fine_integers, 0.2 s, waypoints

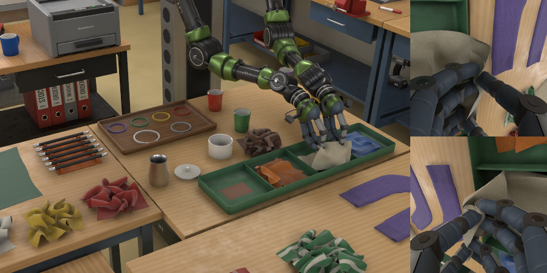R 775 -48 100, 56 9 -83, -83 2 -56, 0, tips 0 -5 145, 12 8 145, -12 5 147. L 795 17 106, 58 -9 -81, 81 -7 59, 0, tips 0 6 145, 12 -7 146, -12 -6 148. Base. Camera 1860 -1159 1003, -73 46 -50, 52 85 1
77524,-4832,10035,-18612,18407,-4732,0,0,-543,14503,1152,811,14483,-1151,519,14725,79504,1745,10597,19346,17455,5364,0,0,624,14530,1151,-744,14587,-1152,-601,14801,0,0,0

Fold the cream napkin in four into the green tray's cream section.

77752,-4955,9313,-18925,18566,-4423,8,0,1097,13644,1152,8,14142,-1152,-1006,14003,79348,1765,9858,19443,17972,4811,0,0,-1082,13625,1151,391,14121,-1152,1119,13981,-4,7,5
